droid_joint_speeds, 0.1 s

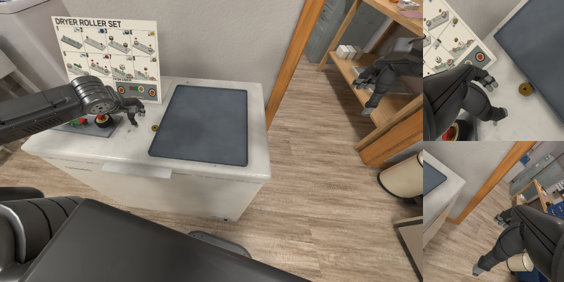R joints 134 56 -114 117 86 -73 60, 499 -212 1092, 0 0 -100, 100 0 0, 81, tips 13 -10 103, 18 89 104, 3 89 105, -11 90 102, -24 88 86. L joints 113 96 -119 129 54 -64 55, 427 396 906, -1 1 -100, -97 -24 0, 41, tips 13 -12 105, 20 -66 105, 6 -66 105, -9 -34 55, -18 -33 50. Torso joints 658. Base. Camera 123 23 1318, 56 18 -81, 30 -95 0

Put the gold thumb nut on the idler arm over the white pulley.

[0.00, 0.00, 0.00, 0.01, 0.00, 0.00, 0.00, 0.00, 0.000, 0.000, 0.000, 0.000, 0.000, 0.000, 0.000, 0.000, 0.000, 0.000, 0.000, 0.000, 0.000, 0.000, 0.000, -0.16, -0.35, -0.05, 0.05, -0.22, -0.09, 0.58, 0.50, 0.000, 0.000, 0.000, 0.000, 0.000, 0.000, 0.000, 0.000, 0.000, 0.000, 0.000, 0.000, 0.000, 0.000, 0.000, 0.000, 0.000, 0.000, 0.00]
